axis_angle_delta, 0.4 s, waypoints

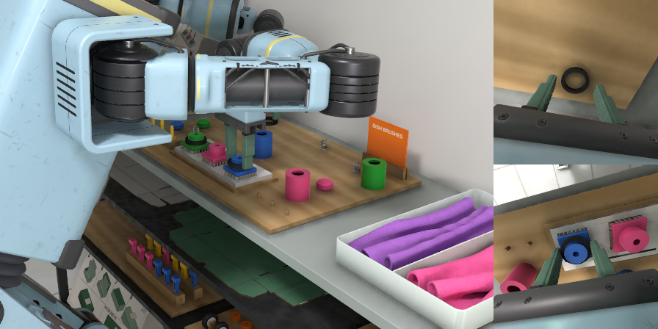R 379 -82 62, 0 1 -100, 0 100 1, 46. L 639 177 43, 1 0 -100, 1 100 0, 60. Base. Camera -385 -1217 612, 52 76 -38, 82 -57 0

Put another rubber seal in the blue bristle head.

right position: 0.0 0.0 -0.5; rotation: -0.17 -0.96 0.22 0.1; gripper: 4.1
base: 0.0 0.0 0.0
